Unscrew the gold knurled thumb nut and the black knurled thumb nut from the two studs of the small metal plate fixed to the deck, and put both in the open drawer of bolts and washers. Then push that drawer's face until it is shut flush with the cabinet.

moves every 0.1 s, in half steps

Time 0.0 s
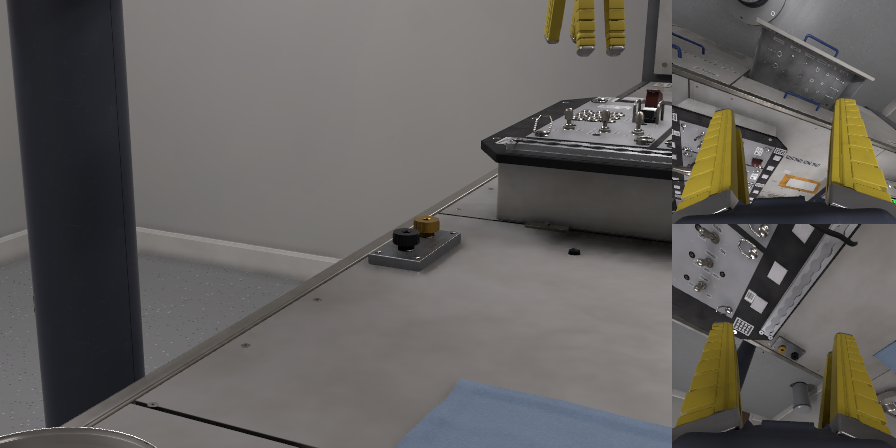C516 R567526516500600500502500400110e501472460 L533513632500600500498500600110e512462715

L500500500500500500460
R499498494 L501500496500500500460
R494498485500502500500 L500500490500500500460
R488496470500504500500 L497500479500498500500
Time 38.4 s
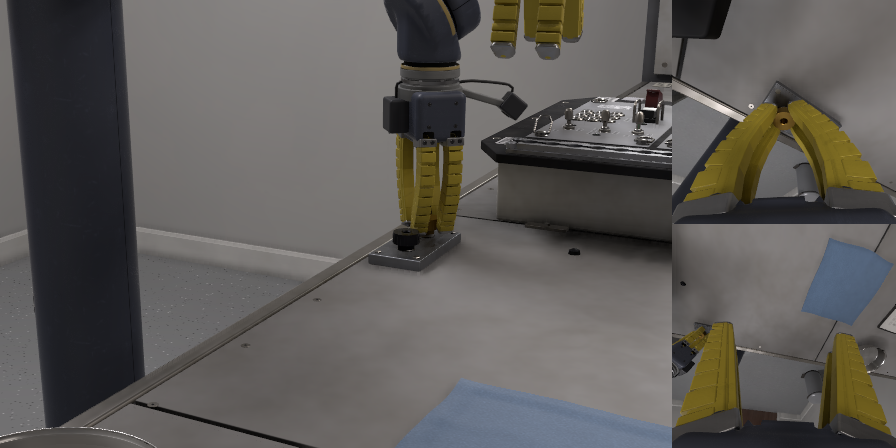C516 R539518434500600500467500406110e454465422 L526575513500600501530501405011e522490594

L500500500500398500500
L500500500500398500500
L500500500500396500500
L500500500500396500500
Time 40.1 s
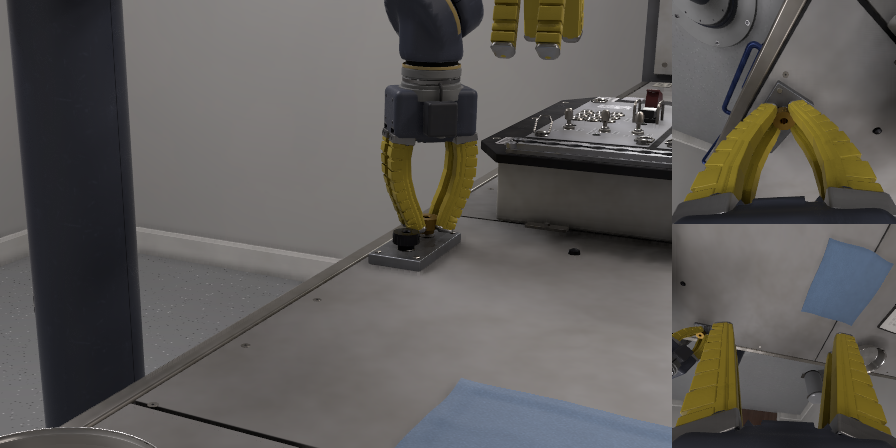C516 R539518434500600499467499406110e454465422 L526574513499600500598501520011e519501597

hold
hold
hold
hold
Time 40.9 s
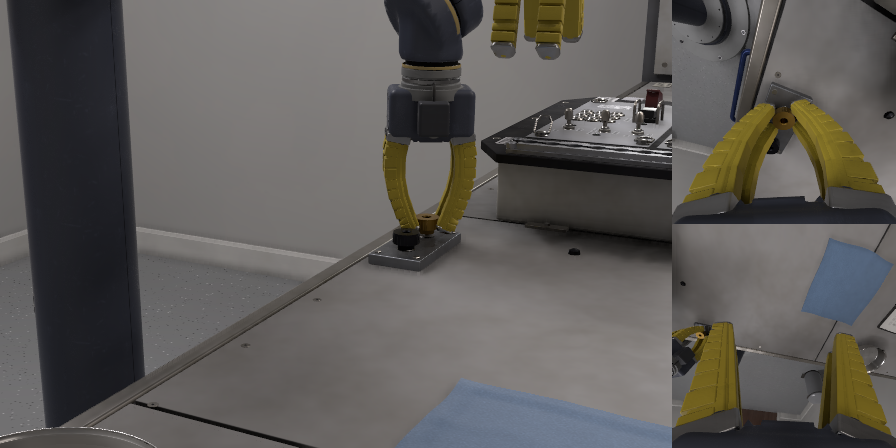C516 R539518434500600499467499406110e454465422 L526574513500600500600500491018e520499597

L500500500500602500500
L500500500500604500500
L500500500500604500500
L500500500500604500500
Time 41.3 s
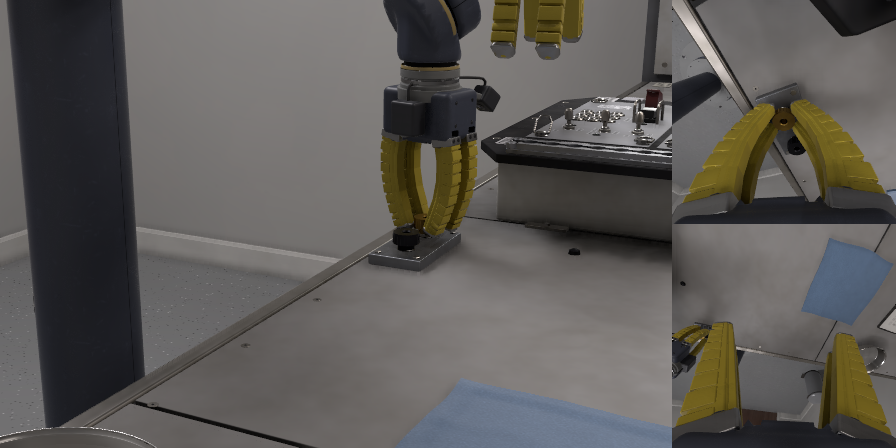C516 R539518434500600499467499406110e454465422 L526575513500600501567500426018e522493595

L498500500500604500500
L500500500500604500500
L500500500500604500500
L502500500500604500500
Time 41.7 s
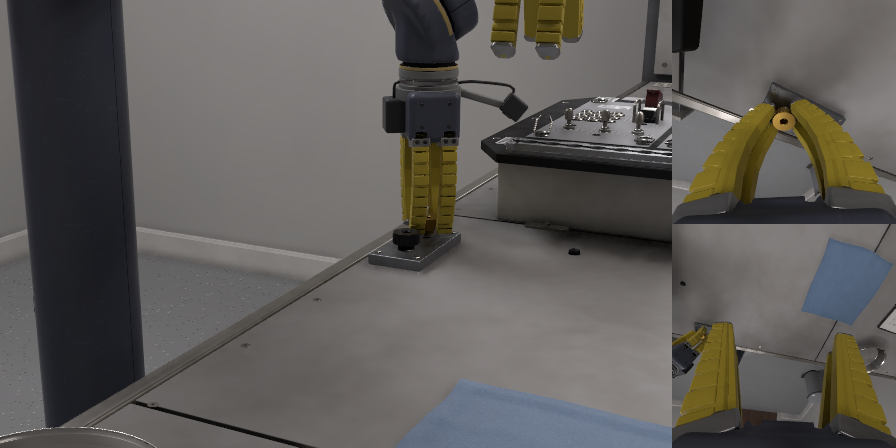C516 R539518434500600499467499406110e454465422 L526575513501600500499500400018e523488594

L500500500500604500500
L500500500500604500500
L500500500500604500500
L502500500500604500500
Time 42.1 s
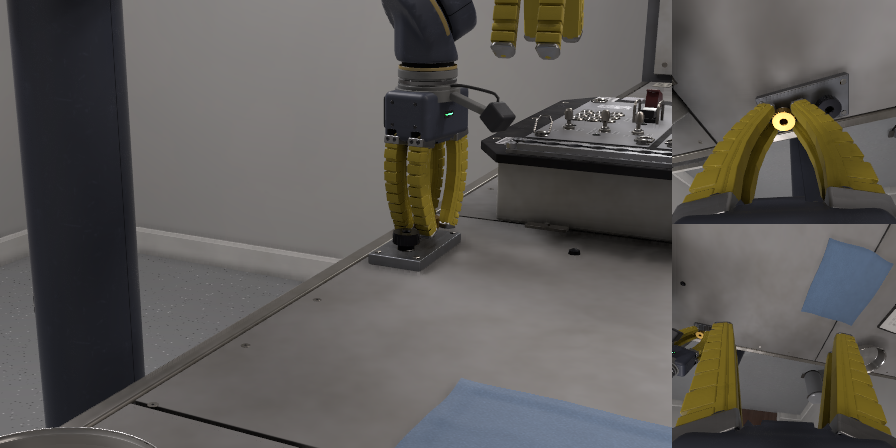C516 R539518434500600499467499406110e454465422 L526575513501600500431501427018e524483593

L502500500502604500500
L500500500502602500500
L498498498500574500500
L500500500500536500500
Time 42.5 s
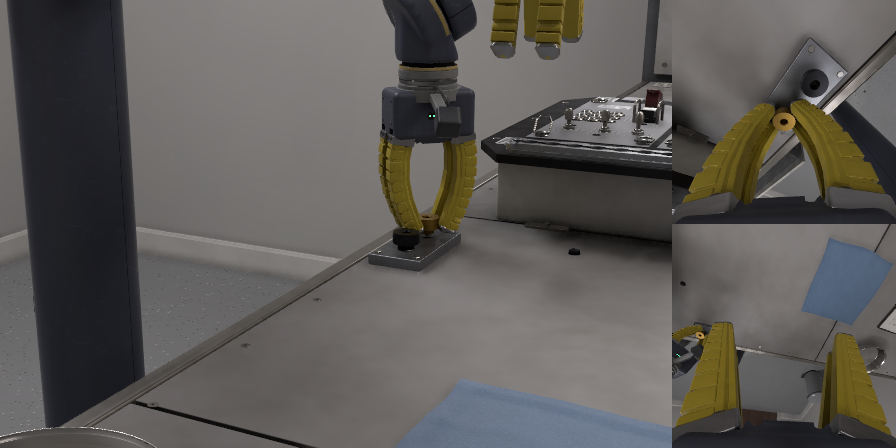C516 R539518434500600499467499406110e454465422 L526575513501600500402501480018e524479591

L500500500
hold
hold
L500500500500498500481
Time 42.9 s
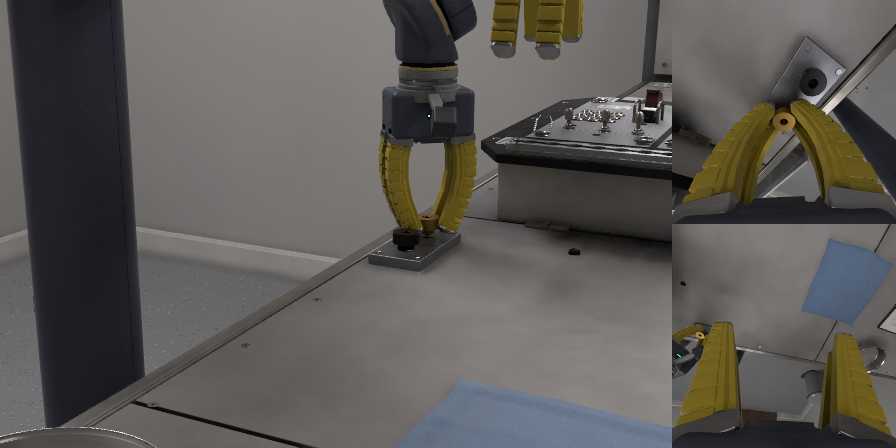C516 R539518434500600499467499406110e454465422 L526575513501600500402501481018e524479591

hold
hold
hold
L500500500
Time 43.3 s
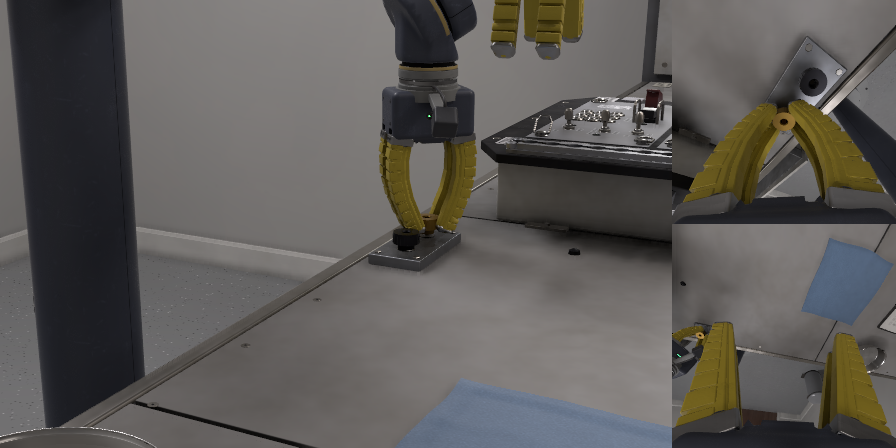C516 R539518434500600499467499406110e454465422 L526575513501600500402501480012e524479591

hold
hold
hold
hold
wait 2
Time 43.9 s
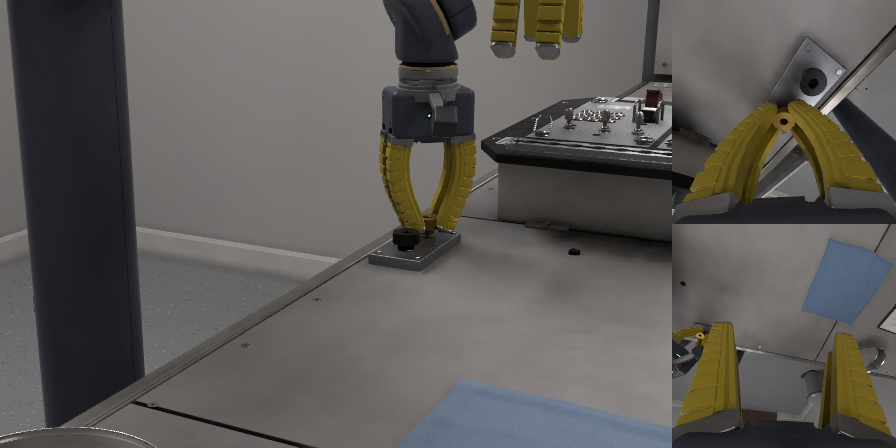C516 R539518434500600499467499406110e454465422 L526575513501600500402501480011e524479591

L500502500500488500500
L500500500500450500500
L500500500500414500500
L500500500500398500500
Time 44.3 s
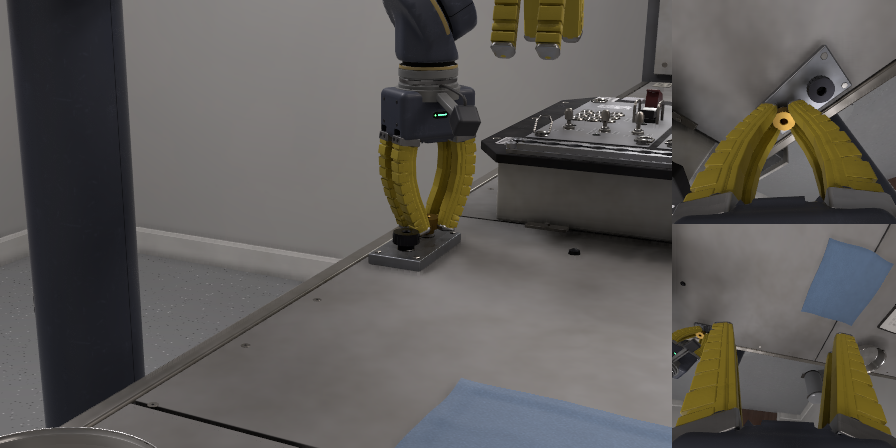C516 R539518434500600500467499406110e454465422 L526575513501600500413501450011e524480591

L500500500498396500500
L500500500498394500500
L500500500500394500500
L500500500500394502500
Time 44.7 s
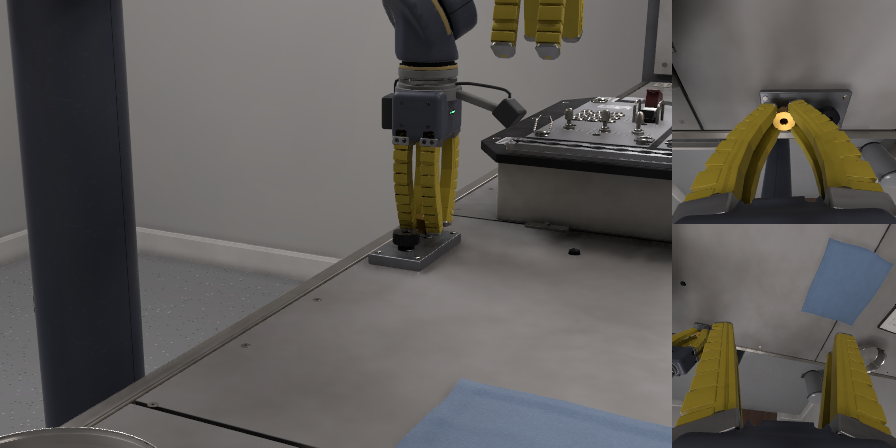C516 R539518434500600500467500406110e454465422 L526575513501600501471501404011e523484593

L500500500500396500500
L500500500500424500500
L500500500500466500500
hold
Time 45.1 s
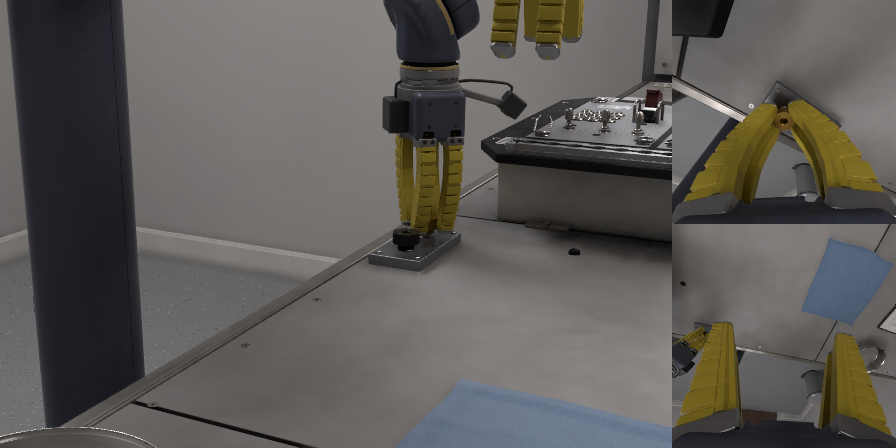C516 R539518434500600500467499406110e454465422 L526575513500600501523501403011e523487594

L500500500500500500500
hold
L500498500
L500496500
hold
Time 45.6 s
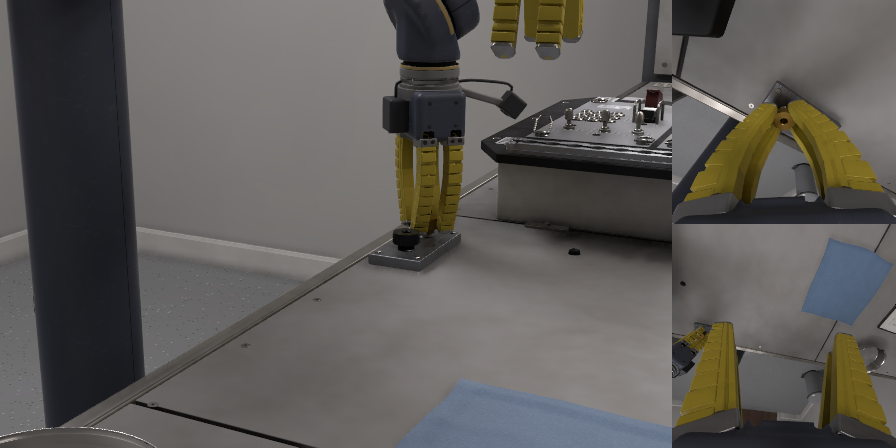C516 R539518434500600500467499406110e454465422 L526574513500600501523501403011e523487594

hold
hold
L500498500
hold
hold
L500498500500500500514
L500498500500500500509
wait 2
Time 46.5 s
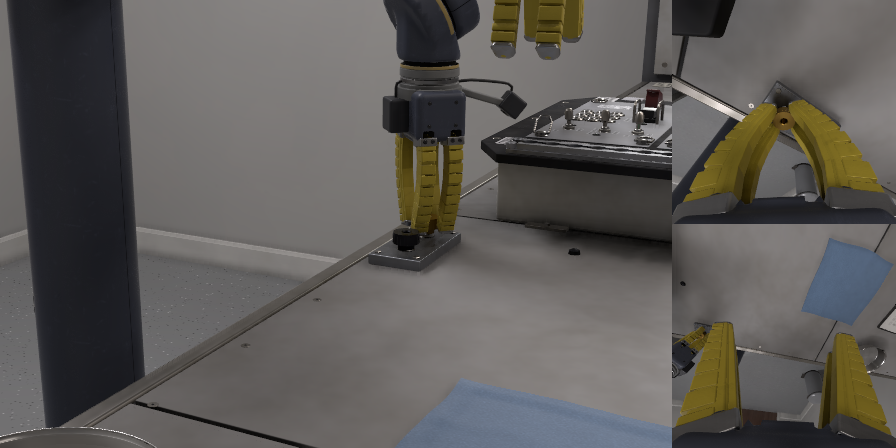C516 R539518434500600499467499406110e454465422 L526574513500600501523501403018e523487594

hold
hold
hold
L500500500500508500503
